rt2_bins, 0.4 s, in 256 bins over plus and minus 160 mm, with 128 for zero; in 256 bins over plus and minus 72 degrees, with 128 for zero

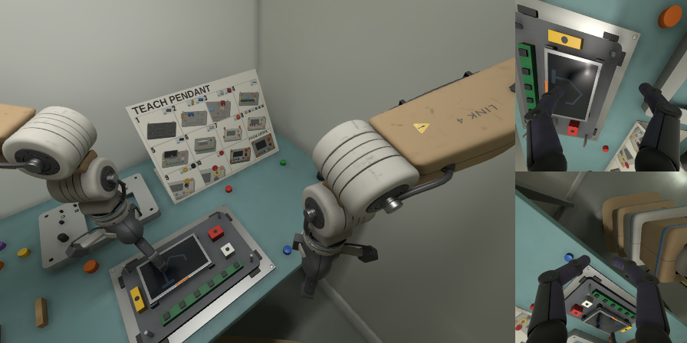R 269 -81 101, 0 0 -100, -99 17 0, 32, tips 0 -25 146, 0 24 147. L 305 279 77, -1 -1 -100, 53 85 -1, 115, tips 0 67 146, 0 -65 146. Base. Camera 100 7 564, 69 4 -72, 7 -100 0

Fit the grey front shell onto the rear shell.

0 128 128 128 128 128 128 190 128 128 128 128 128 128 145 195 130 128 127 167 23 128 128 128 128 128 128 128 128 128
